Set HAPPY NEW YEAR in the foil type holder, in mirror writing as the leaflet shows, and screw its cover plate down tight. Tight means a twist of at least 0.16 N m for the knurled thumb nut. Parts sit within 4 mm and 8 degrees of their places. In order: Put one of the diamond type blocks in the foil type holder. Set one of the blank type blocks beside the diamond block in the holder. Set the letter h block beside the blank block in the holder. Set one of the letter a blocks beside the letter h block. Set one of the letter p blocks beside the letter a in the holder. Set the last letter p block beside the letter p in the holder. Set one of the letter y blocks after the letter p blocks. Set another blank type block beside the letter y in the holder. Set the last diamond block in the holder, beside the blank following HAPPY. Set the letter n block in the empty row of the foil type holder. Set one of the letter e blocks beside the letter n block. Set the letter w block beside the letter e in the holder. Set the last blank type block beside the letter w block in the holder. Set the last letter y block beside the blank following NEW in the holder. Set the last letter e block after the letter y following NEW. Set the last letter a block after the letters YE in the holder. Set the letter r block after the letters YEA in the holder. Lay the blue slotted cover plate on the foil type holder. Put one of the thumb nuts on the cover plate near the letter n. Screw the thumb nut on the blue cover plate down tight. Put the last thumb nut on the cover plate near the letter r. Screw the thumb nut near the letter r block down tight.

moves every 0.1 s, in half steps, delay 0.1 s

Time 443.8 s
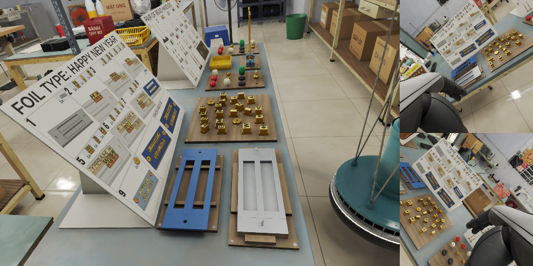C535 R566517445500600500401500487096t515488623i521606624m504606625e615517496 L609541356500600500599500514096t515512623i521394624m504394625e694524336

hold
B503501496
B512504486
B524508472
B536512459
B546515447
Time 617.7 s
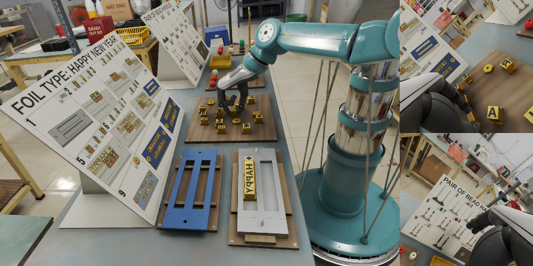C535 R521517487500600500407500537096t515488623i521606624m504606625e588517508 L515591404500600500599500489007t515469625i515439626m506457574e583532343

hold
Lm500500497
Lm500500497
Lm500500497
hold
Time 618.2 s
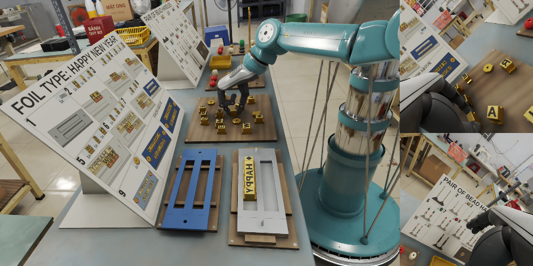C535 R521517487500600500407500537096t515488623i521606624m504606625e588517508 L515591404500600500599500489006t515468624i516440626m506456569e583532343

Lm500500497
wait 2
Lt500493499m500500497
L500498500
L500496500
L500494500
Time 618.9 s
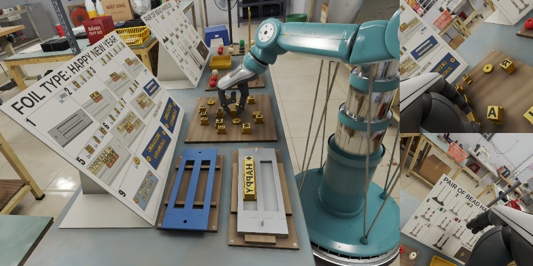C535 R521517487500600500407500537096t515488623i521606624m504606625e588517508 L515591404500600500599500489006t515469625i516440625m507456564e583532343

L500492500
L503490500
L502490501
L500492500
L498492499
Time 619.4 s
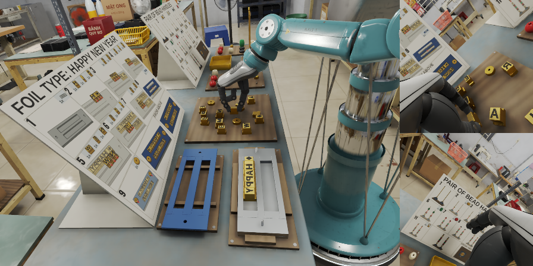C535 R521517487500600500407500537096t515488623i521606624m504606625e588517508 L515589404500600500599500489006t515469625i516440625m507456564e583532342

L500490500
L500490503
L500490503
L499490502
L500490500
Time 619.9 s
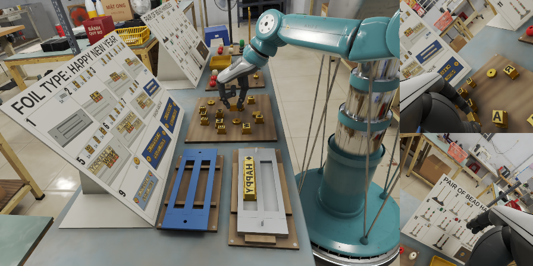C535 R521517487500600500407500537096t515488623i521606624m504606625e588517508 L515586404500600500599500489006t515469625i516440625m507456564e583532342

L501490496
L500490493
L500494487
L499496482
L500498480
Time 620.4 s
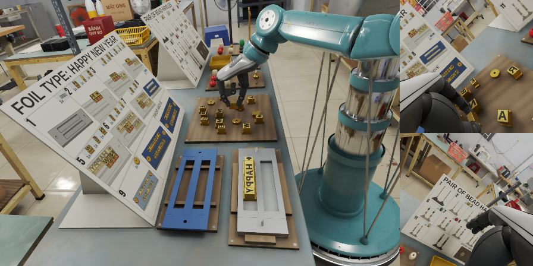C535 R521517487500600500407500537096t515488623i521606624m504606625e588517508 L515584402500600500599500489006t515469625i516440625m507456564e583531340

L499500482
L499500482
L499500482
L500500483e497490480
L500500483
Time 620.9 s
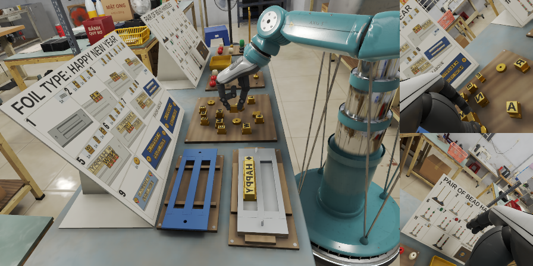C535 R521517487500600500407500537096t515488623i521606624m504606625e588517508 L515584397500600500599500489006t515469625i516440625m507456564e583529336

L500500483
L500500483
L502498481
L502498481
L499500482
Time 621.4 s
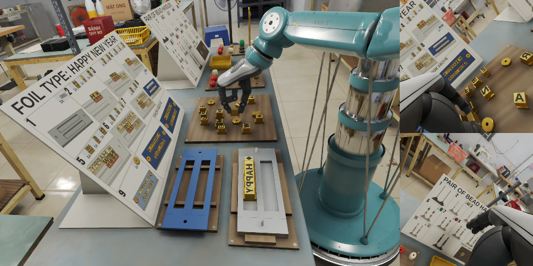C535 R521517487500600500407500537096t515488623i521606624m504606625e588517508 L515584392500600500599500489006t515469625i516440625m507456564e584526331

L498500479
L500500477
L500500480
L502500481
L502500481
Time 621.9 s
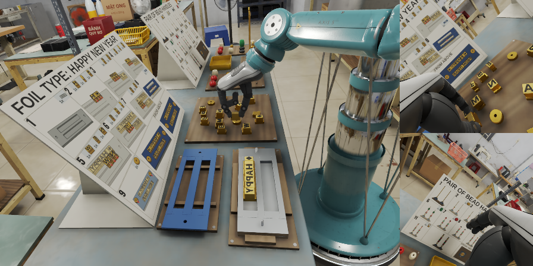C535 R521517487500600500407500537096t515488623i521606624m504606625e588517508 L515584387500600500599500489006t515469625i516440625m507456564e584524327

L502500481
L500502483
L500502483
L500502483
L499500482
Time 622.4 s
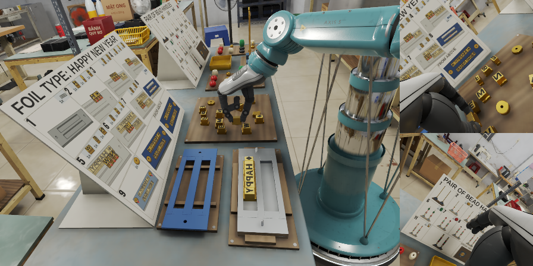C535 R521517487500600500407500537096t515488623i521606624m504606625e588517508 L515584382500600500599500489006t515469625i516440625m507456564e585521323

L499500482
L502498481
L500498483
L500500483
L500502483
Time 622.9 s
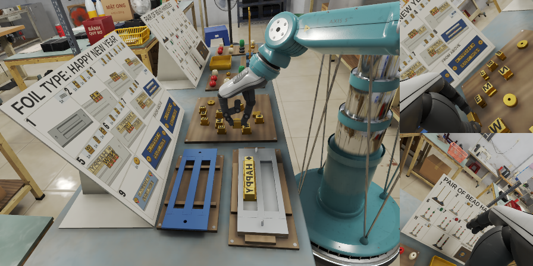C535 R521517487500600500407500537096t515488623i521606624m504606625e588517508 L515584378500600500599500489006t515469625i516440625m507456564e586519321

L499500482
L499500482t501492498i501506499m500499500
L502500481
L500500483
L499500482
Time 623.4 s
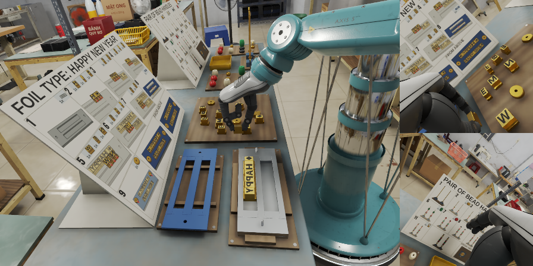C535 R521517487500600500407500537096t515488623i521606624m504606625e588517508 L515584373500600500599500489006t515468625i516439626m507455564e586516318

L499500482
L500500483
L498498486
L499500492
L501500496
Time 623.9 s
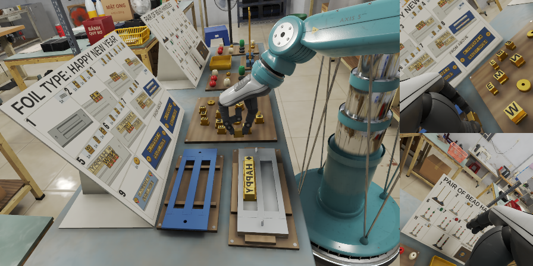C535 R521517487500600500407500537096t515488623i521606624m504606625e588517508 L515584368500600500599500489006t515468625i516439626m507455564e587513315

L502500497e495492494
Le494494495
hold
hold
L498500499
L498500496
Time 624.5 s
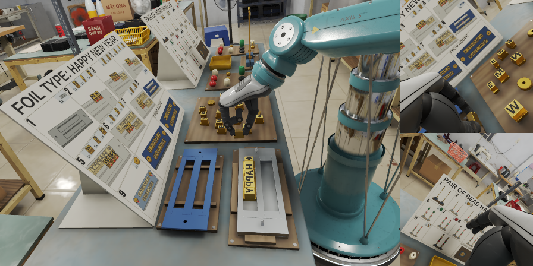C535 R521517487500600500407500537096t515488623i521606624m504606625e588517508 L515584368500600500599500489006t515468625i516439626m507455564e586512314

L499498492
L501498488
L501500486
L500500483
L500500480
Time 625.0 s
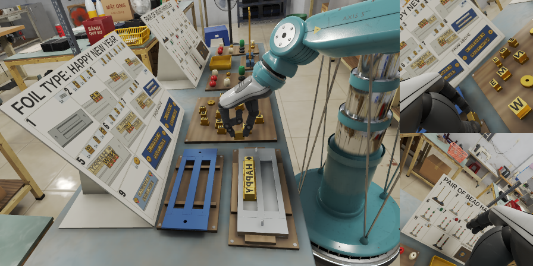C535 R521517487500600500407500537096t515488623i521606624m504606625e588517508 L515584366500600500599500489006t515468625i516439626m507455564e586510313

L497500480
L499500482
L499500482
L500498483i501508497
L500500483
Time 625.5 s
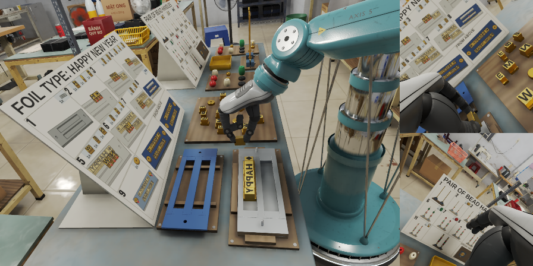C535 R521517487500600500407500537096t515488623i521606624m504606625e588517508 L514584360500600500599500489006t515468625i516439626m507455564e586506309

L500500483
L499500482
L500500480
L500500480
L500500480
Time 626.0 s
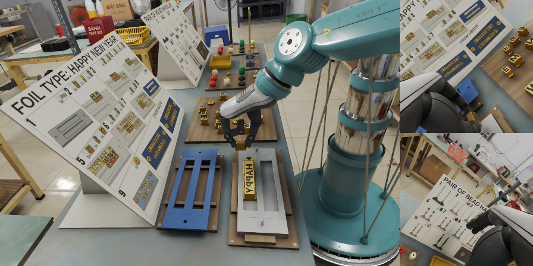C535 R521517487500600500407500537096t515488623i521606624m504606625e588517508 L515584355500600500599500489006t515468625i515440626m507455564e587503307

L500500483
L500500483
L499498482
L499500482
L499500482
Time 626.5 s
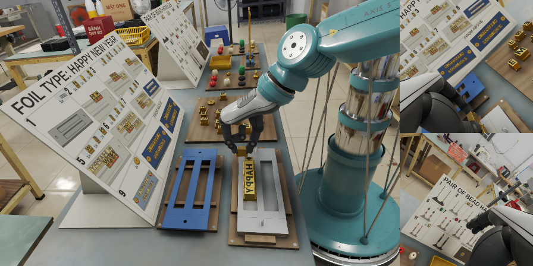C535 R521517487500600500407500537096t515488623i521606624m504606625e588517508 L514584350500600500599500489006t515468625i515440626m507455564e587500305

L501502478
L501502478
L502500481
L500498483
L500500483
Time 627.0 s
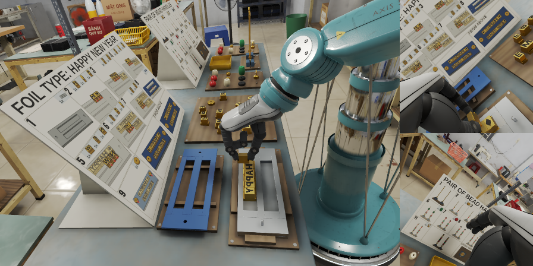C535 R521517487500600500407500537096t515488623i521606624m504606625e588517508 L515584345500600500599500489006t515468625i515440626m507455564e587497304

L500500483
L499500482
L499500482
L499500482
L500500480
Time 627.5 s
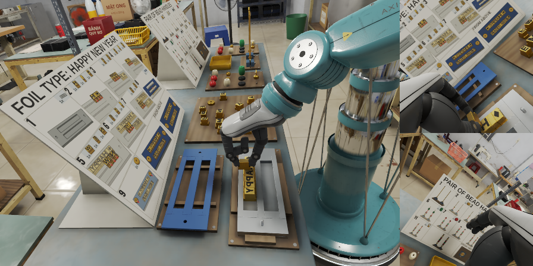C535 R521517487500600500407500537096t515488623i521606624m504606625e588517508 L514584340500600500599500489006t515468625i515440626m507455564e587494302

L502502481
L502500481
L502498481
L502500481
L499500482
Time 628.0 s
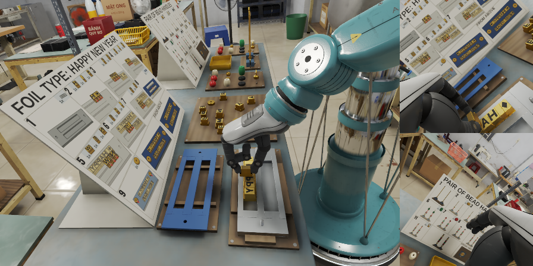C535 R521517487500600500407500537096t515488623i521606624m504606625e588517508 L515584335500600500599500489006t515468625i515440626m507455564e588492301

L499500482
L500502480
L500502480
L500500480
L500500483
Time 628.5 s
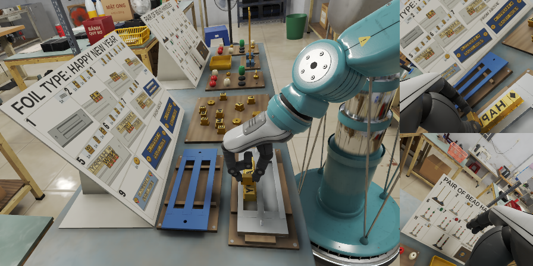C535 R521517487500600500407500537096t515488623i521606624m504606625e588517508 L515584331500600500599500489006t515468625i515440626m507455564e588490301

L500500483
L500500483
L502500481
L500502483
L499506484
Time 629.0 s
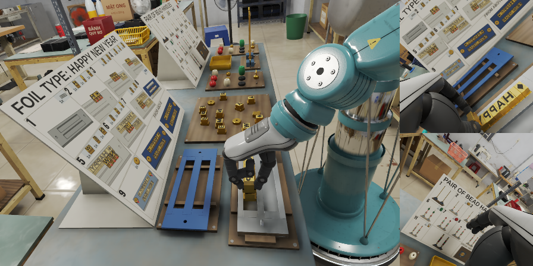C535 R521517487500600500407500537096t515488623i521606624m504606625e588517508 L515584325500600500599500489006t515468625i515440626m507455564e587487300

L500508490
L501508496
L500508497
L498506499
L500506500
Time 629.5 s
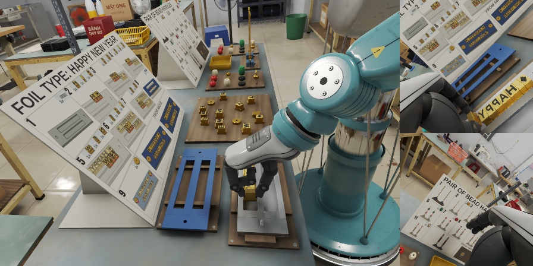C535 R521517487500600500407500537096t515488623i521606624m504606625e588517508 L514586323500600500599500489006t515468625i515440626m507455564e587489300

L502504501
L502502501
hold
hold
L499500502
L497502500501502498500
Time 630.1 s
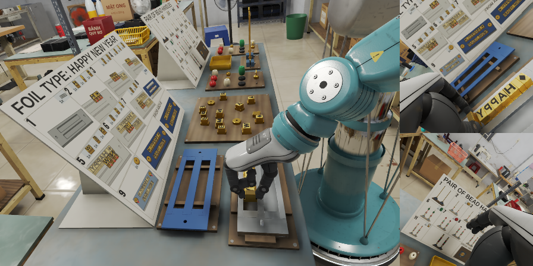C535 R521517487500600500407500537096t515488623i521606624m504606625e588517508 L515587324500600500599500489006t515468625i515440626m507455564e587489300

L497504500
L497504500501500498500
L500504503501500498500
hold
hold
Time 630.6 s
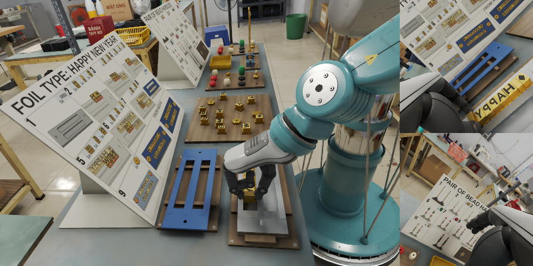C535 R521517487500600500407500537096t515488623i521606624m504606625e588517508 L514588324501600501599499488006t515468625i515440626m507455564e585489300

L500500500
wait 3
L500502500
hold
L500504500
L501504498
L501504498
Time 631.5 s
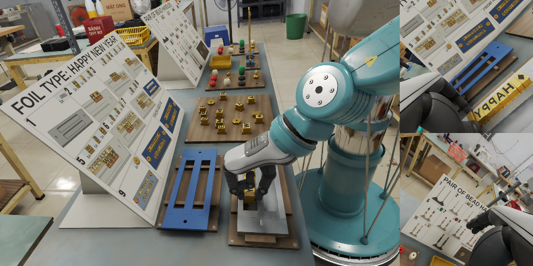C535 R521517487500600500407500537096t515488623i521606624m504606625e588517508 L514589324501600501599499488006t515468625i515440626m507455564e585490301

L503504500
L502504501
hold
hold
hold
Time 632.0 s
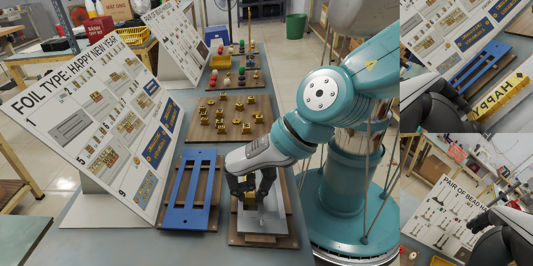C535 R521517487500600500407500537096t515488623i521606624m504606625e588517508 L515590324501600501599499488006t515468625i515440626m507455564e585490301

Lt500496499i500503499
Lt500499500i500501500
Lt500501500i500499500
Lt500502500i500499500
Lt500502500i500498500
Lt500503500i500497500
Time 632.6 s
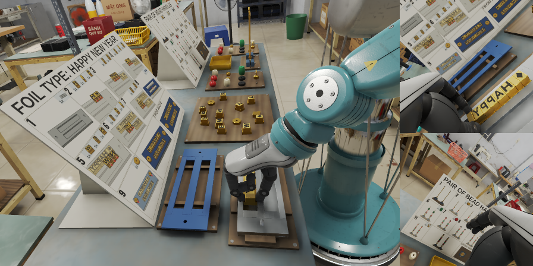C535 R521517487500600500407500537096t515488623i521606624m504606625e588517508 L515590324501600501599499488008t515470625i515438626m507455564e585490301

Lt500503500
Lt500502500m500500502
Lm500503505
Lm500501504
Lt501499500
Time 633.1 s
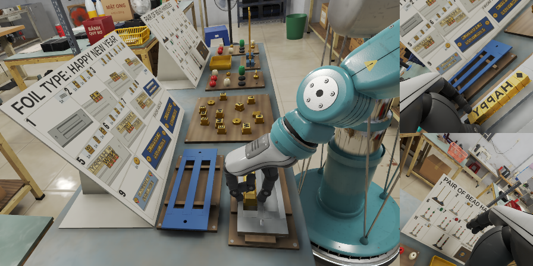C535 R521517487500600500407500537096t515488623i521606624m504606625e588517508 L515590324501600501599499488012t515473625i515435626m507457568e585490301

Lm500500502
Lt500499500m500500502
hold
Lm499500502
L500498500m499500502
L500494500m500500502
L500492500m500500502
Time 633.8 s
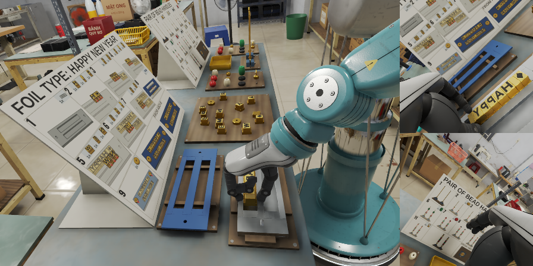C535 R521517487500600500407500537096t515488623i521606624m504606625e588517508 L515589324501600501599499488011t515472625i515434626m506457572e585490301

L500488500m500500502
L500482500
L502478501m500499501
L502478504
L501480508e498480493
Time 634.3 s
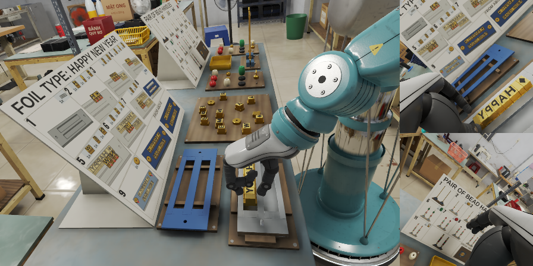C535 R521517487500600500407500537096t515488623i521606624m504606625e588517508 L515584324501600501599499488011t515472625i515434626m506457574e586486299

L504484518t500502500i500498500
L507490528
L510496540
L513498552500498500500
L513500560
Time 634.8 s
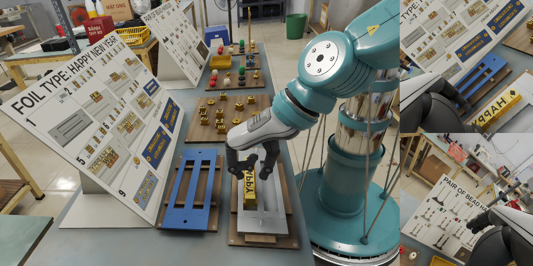C535 R521517487500600500407500537096t515488623i521606624m504606625e588518508 L517582331501600501599499489014t515473625i516433626m506456574e587486299

L512500561
L512502561
L514504561500498500500
L516502559
L514500558
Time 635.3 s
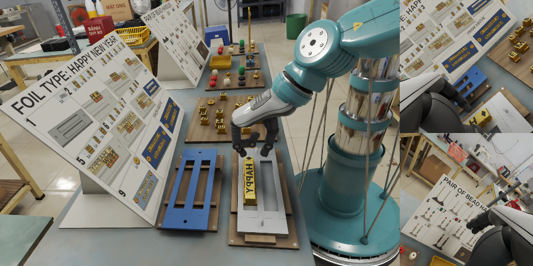C535 R521517487500600500407500537096t515488623i521606624m504606625e588518508 L521582349501600501600499490014t515474625i516433626m506456574e592498304

L514500558
L513500560e506536525
L514498561502498501500e507538528
L514498561e508540529
L516500559e509542532
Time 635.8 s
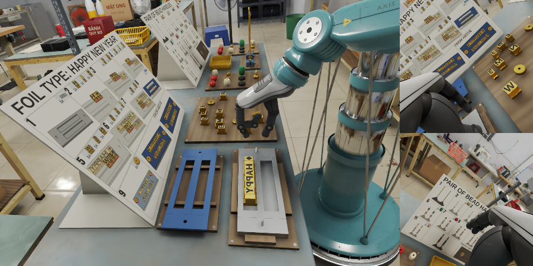C535 R521517487500600500407500537096t515488623i521606624m504606625e588517508 L525582365500600501600500491014t515474625i516433626m506456574e594508311

L513500560499500502500e507542538
L512502561e507542540
L514502561500498500500e506542542
L517502560
L517500560
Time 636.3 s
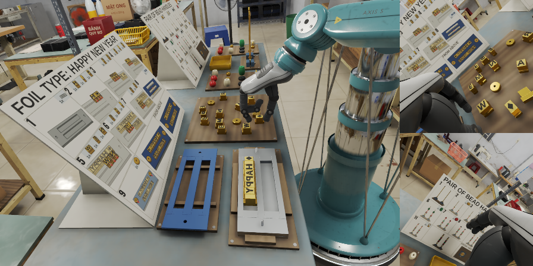C535 R521517487500600500407500537096t515488623i521606624m504606625e588518508 L528583381500600500600500492014t515474625i516433626m506456574e597519322

L515502556
L513504550500498500500
L508508536
L506516522
L503522510
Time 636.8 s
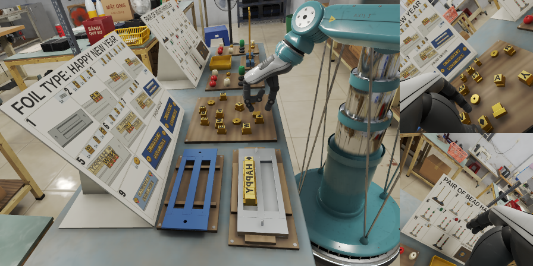C535 R521517487500600500407500537096t515488623i521606624m504606625e588517508 L531584392500600500600500493014t515474625i516433626m506456574e599526331

L500522503
L499514502
L500506500
hold
hold
L498502499
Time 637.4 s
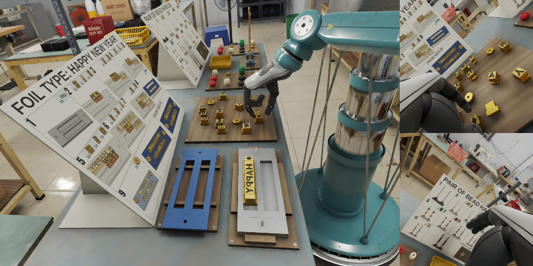C535 R521517487500600500407500537096t515488623i521606624m504606625e588517508 L531588393500600500600500493014t515474625i516433626m506456574e599527332

L498504499
L500506497
L500510497500502500500
L500512497
L498512499
